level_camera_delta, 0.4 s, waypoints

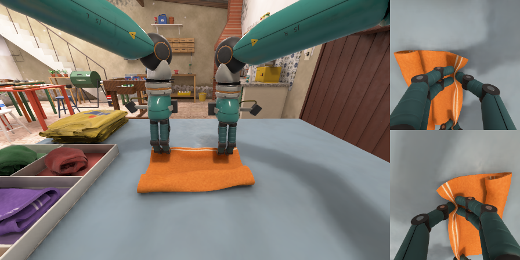R 80 212 341, 0 100 -1, -1 -1 -100, 0, tips 0 -8 144, 12 8 146, -12 8 145. L -86 206 339, 0 100 -2, 1 2 100, 1, tips 0 9 144, 12 -10 145, -12 -9 146. Base. Head 0 24. Camera 250, 0 41 91, 100 0 0

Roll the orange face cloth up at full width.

R502473476517500500500t500509496i500493497m500493497 L498468473517500500499t500491497i500508497m500508497 B500500500
